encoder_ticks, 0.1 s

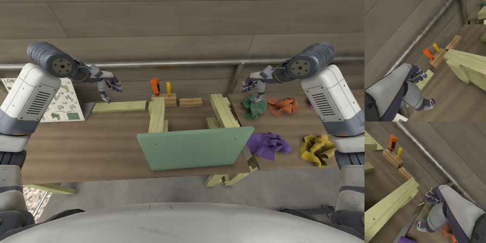R joints 47 54 -24 113 61 -90 21, 546 -297 348, 0 0 -100, 97 25 0, 62, tips 15 8 124, 21 85 125, 4 85 125, -12 86 122, -27 87 109. L joints 48 55 -26 112 62 -89 20, 550 301 349, 0 0 -100, -97 26 0, 61, tips 15 -9 124, 21 -85 126, 4 -85 125, -13 -86 122, -26 -84 111. Torso joints 755. Base. Head 0 52. Camera 124 -1 700, 62 0 -79, 0 -100 0
2581,2666,1771,3331,2746,1026,2289,62,15,8,124,21,85,125,4,85,125,-12,86,122,-27,87,109,2594,2677,1756,3317,2757,1040,2277,61,15,-9,124,21,-85,126,4,-85,125,-13,-86,122,-26,-84,111,755,0,0,2048,2048,2639

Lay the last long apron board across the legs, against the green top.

2584,2664,1769,3333,2744,1023,2292,62,15,8,124,21,85,125,4,85,125,-12,86,122,-27,87,109,2591,2680,1759,3317,2760,1043,2276,61,15,-9,124,21,-85,126,4,-85,125,-13,-86,122,-27,-87,109,755,-2,57,2028,2046,2639
